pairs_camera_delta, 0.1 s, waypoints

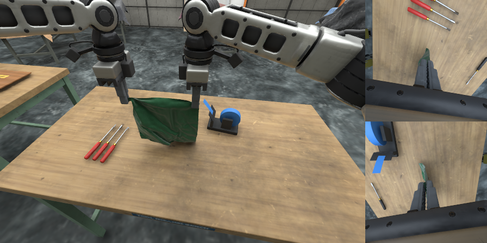R 37 -54 442, 0 73 68, -10 68 -73, 5. L -171 -67 457, 0 74 68, 8 -67 73, 2. Base. Camera 1325, 0 -73 -68

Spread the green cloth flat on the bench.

R: position x=-1 y=-24 z=-2 rotation rx=-0.7 ry=+1.1 rz=+1.6 grip=-1 | L: position x=-1 y=-24 z=-2 rotation rx=+0.0 ry=-0.2 rz=-0.1 grip=-2 | base forward=+0 left=+0 turn_left=+0.0
